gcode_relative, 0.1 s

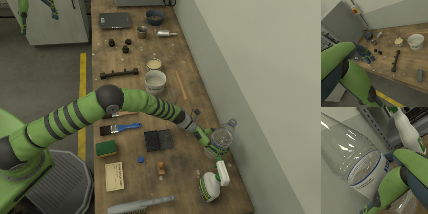R 659 -851 115, 59 -73 -34, -78 -63 0, 93, tips 16 -14 145, 23 94 144, 6 95 144. L 439 -47 500, 0 0 -100, -100 0 0, 118, tips 15 27 141, 23 -110 144, 6 -110 144. Camera 88 -789 1002, 51 26 -82, 56 -83 8

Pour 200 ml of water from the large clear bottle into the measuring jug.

T1 G91 G1 X0.0 Y0.0 Z0.0 A0.0 B0.0 C0.0 S98.9
T1 M100 (index) 0.0 2.7 0.0
T1 M100 (middle) 0.0 -2.4 0.0
